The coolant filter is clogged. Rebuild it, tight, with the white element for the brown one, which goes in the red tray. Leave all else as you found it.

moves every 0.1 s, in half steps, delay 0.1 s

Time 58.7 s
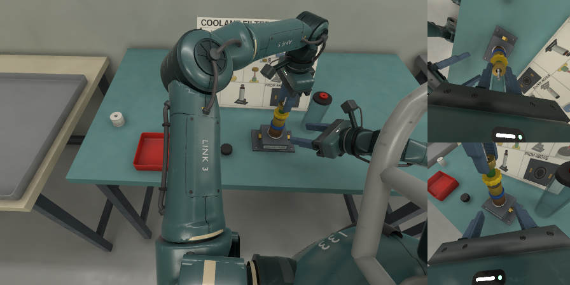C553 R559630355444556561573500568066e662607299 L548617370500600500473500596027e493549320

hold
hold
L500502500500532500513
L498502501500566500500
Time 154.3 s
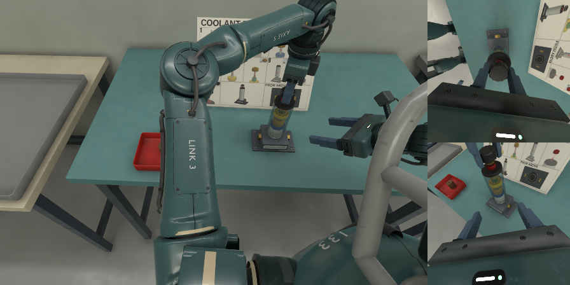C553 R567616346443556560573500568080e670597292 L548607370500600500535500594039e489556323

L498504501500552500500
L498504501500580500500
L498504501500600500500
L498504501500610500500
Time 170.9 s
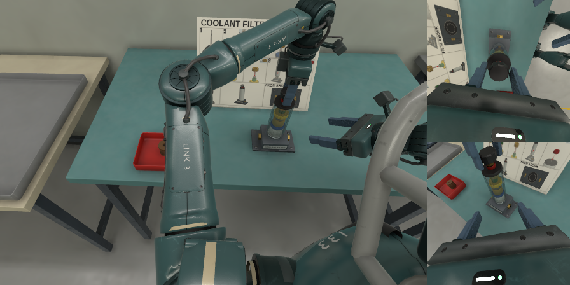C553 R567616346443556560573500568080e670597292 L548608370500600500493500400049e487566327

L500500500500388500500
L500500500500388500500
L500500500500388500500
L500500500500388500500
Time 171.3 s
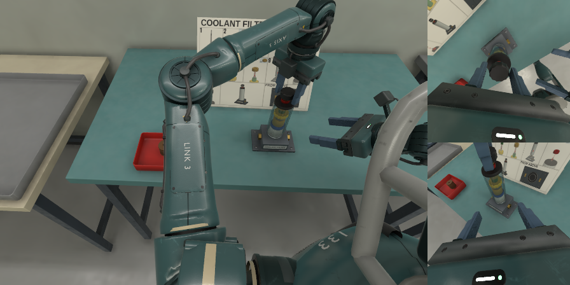C553 R567616346443556560573500568080e670597292 L548608370500600500569500428049e487564326

L500500500500388500500
L500500500500390500500
L500500500500390500500e500482493
L500500500500388500500
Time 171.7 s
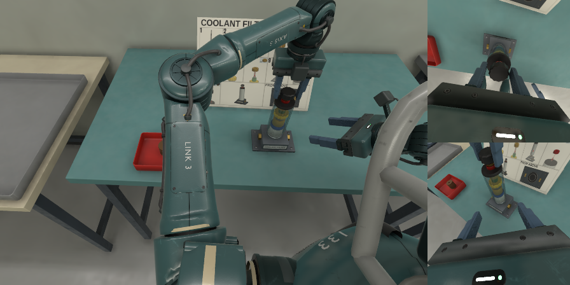C553 R567616346443556560573500568080e670597292 L547608370500600500600500503049e488562326

L502500499500388500500
L502500499500388500500
L500500500500388500500
L499500498500390500500
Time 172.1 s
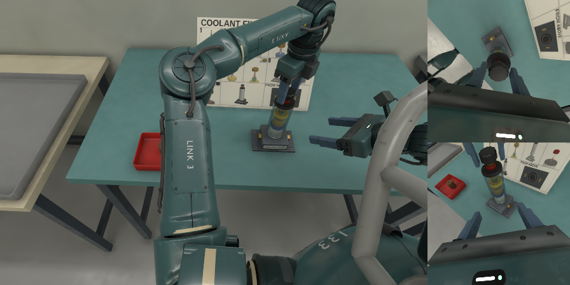C553 R567616346443556560573500568080e670597292 L548608370500600500564500577049e488559324

L500500500500392500500
L500500500500402500500
L500500500500426500478
L500500500500486500500
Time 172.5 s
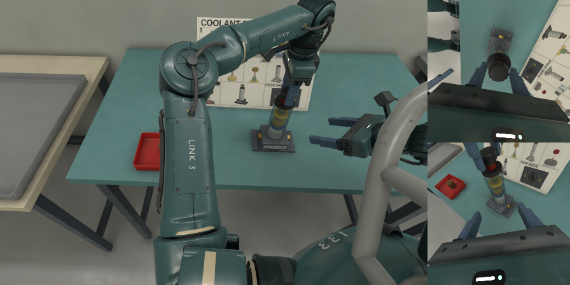C553 R567616346443556560573500568080e670597292 L547608370500600500494500600049e488556323

L500500500500548500500
L500500500500588500500
L500500500500604500500
L500500500500610500500
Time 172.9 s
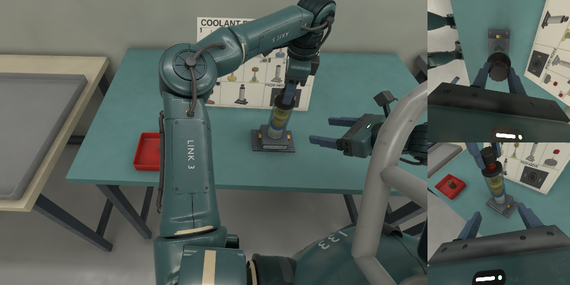C553 R567616346443556560573500568080e670597292 L548608370500600500523500597039e488557324

L500500500500612500500
L500500500500612500500
L500500500500612500500
L500500500500612500500e499506503
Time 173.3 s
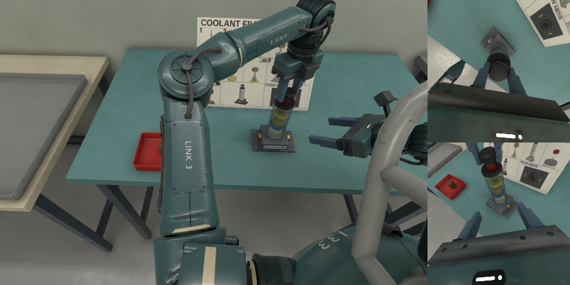C553 R567616346443556560573500568080e670597292 L548608370500600500592500539039e487560325

L500500500500612500500
L500500500500612500500
L500500500500612500500
L500500500500610500500
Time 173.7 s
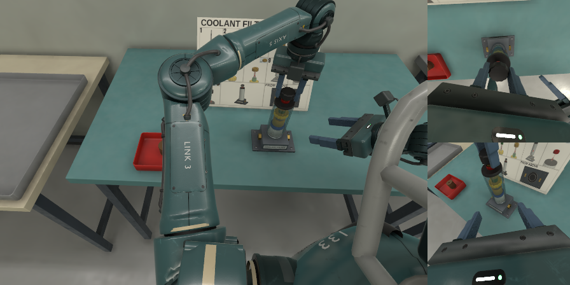C553 R567616346443556560573500568080e670597292 L548608370500600500591500458039e487562326

L500500500500610500500
L498500501500612500500
L498500501500612500500
L498500501502612499500
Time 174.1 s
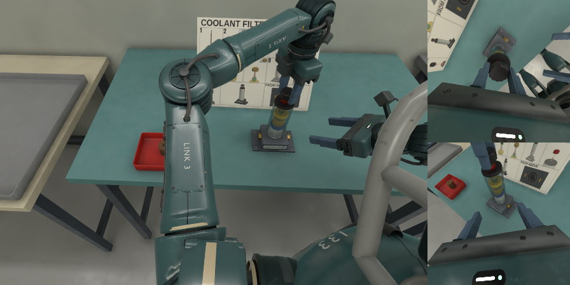C553 R567616346443556560573500568080e670597292 L548608370500600500530500405039e487565327

L498500501502612499500
L498500501502612499500
L498500501503612501500
L498500501503610501500
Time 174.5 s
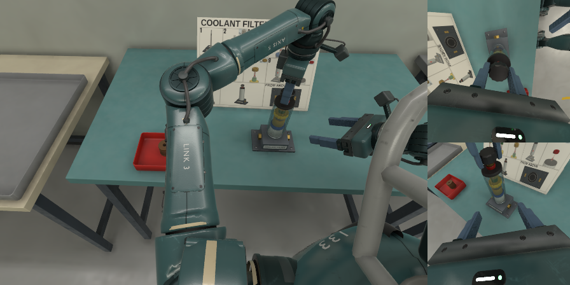C553 R568616346443556560573500568080e670597292 L548608370500600499449500414039e487567327

L498500501502610499500
L498500501502612499500e497500499
L498500501502612499500
L498500501502612499500
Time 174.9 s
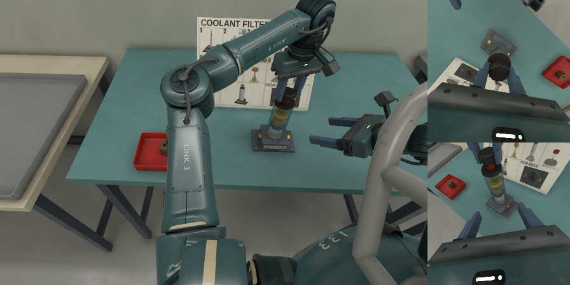C553 R568616346443556560573500568080e670597292 L548608370500600500402500480039e488569328

L498500501502610499500
L498500501502598499500
L498500501500578500500
L498500501500546500500
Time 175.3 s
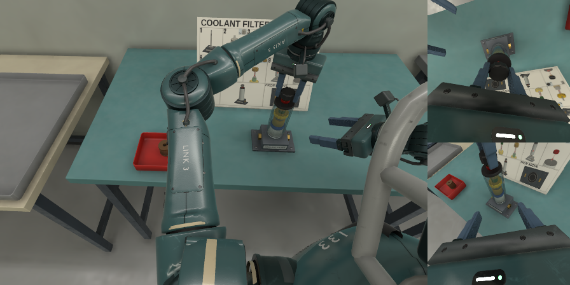C553 R568616346443556560573500568080e670597292 L548608370500600500415500553039e488570328

hold
hold
hold
L498498501500468500511
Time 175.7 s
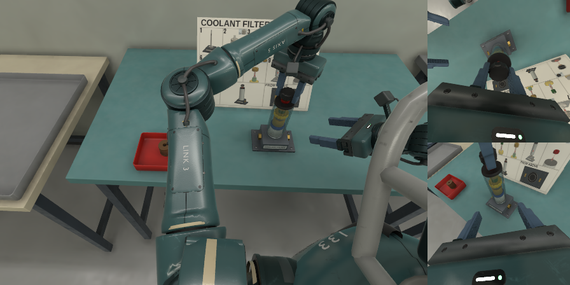C553 R567616346443556560573500568080e670597292 L548608370500600500423500564039e488570328

L498500501499432498500
L500500500499408498500
L502500499500396500500
L502498499500390500500
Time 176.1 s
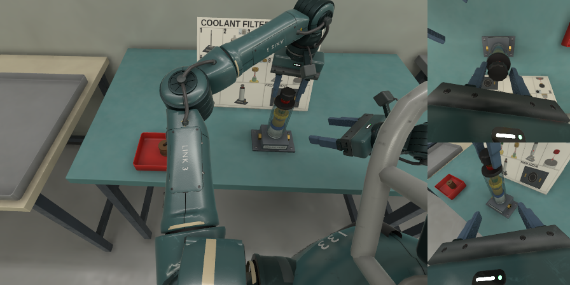C553 R567616346443556560573500568080e670597292 L547608370500600500401500517050e487570328

L500500500500388500500
L500500500500388500500
L500500500500388500500e501488497
L500500500500390500500
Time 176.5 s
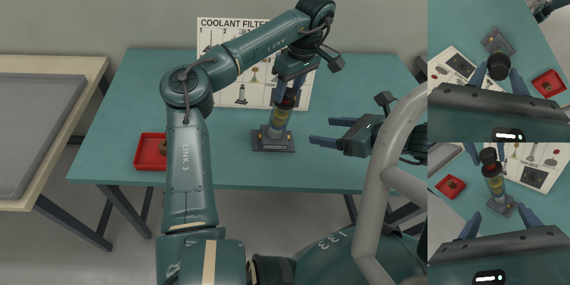C553 R567616346443556560573500568080e670597292 L547608370500600500421500438050e487569328

L500500500500390500500
L500500500499388498500
L500500500499388498500
L500500500500388500500
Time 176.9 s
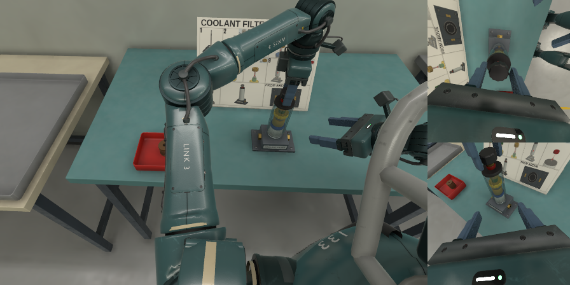C553 R567616346443556560573500568080e670597292 L547608370500600500493500400050e487567327

L500500500500388500500
L502500499500388500500
L500500500500388500500e502484496
L500500500500390500500
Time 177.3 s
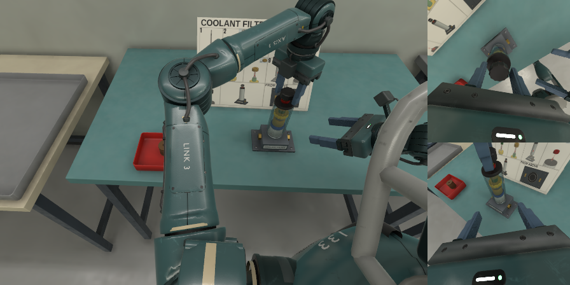C553 R567616346443556560573500568080e670597292 L548608370500600500570500428050e487565327

L500500500500390500500
L500500500500388500500
L500500500500388500500
L500500500500388500500
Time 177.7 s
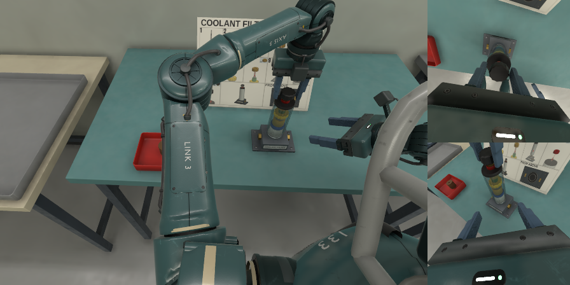C553 R567616346443556560573500568080e670597292 L547608370500600500600500503050e487562326

L500500500500388500500
L500500500500390500500
L502500499498390501500
L502500499500388500500
